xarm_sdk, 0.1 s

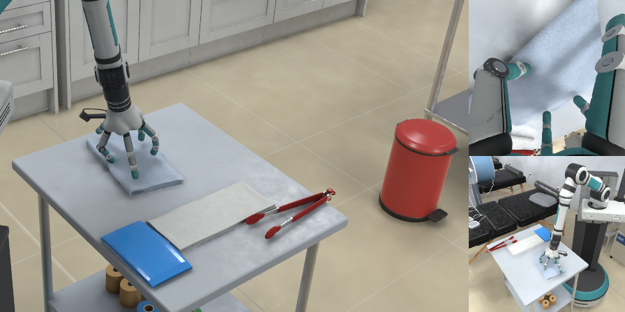R 422 -320 27, 13 -17 -98, 56 -80 21, 101, tips 0 -53 145, 113 -36 129, 36 49 146, -36 49 146, -113 -37 129. Camera -1278 -594 1179, 83 0 -55, 6 -99 9
arm.set_servo_cartesian([422.4, -320.4, 26.9, 167.6, -0.4, 35.3])
arm.set_gripper_position(540)
arm.move_thumb(0.0, -53.3, 144.9)
arm.move_index(112.5, -36.5, 129.4)
arm.move_middle(35.6, 49.2, 146.5)
arm.move_ring(-35.7, 49.2, 146.4)
arm.move_little(-112.5, -36.6, 129.2)

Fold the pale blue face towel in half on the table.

arm.set_servo_cartesian([427.4, -327.3, 24.2, 166.8, -0.2, 35.3])
arm.set_gripper_position(652)
arm.move_thumb(0.0, -84.2, 144.9)
arm.move_index(112.5, -36.6, 129.3)
arm.move_middle(35.9, 49.4, 146.5)
arm.move_ring(-36.0, 49.4, 146.4)
arm.move_little(-112.8, -36.8, 128.9)
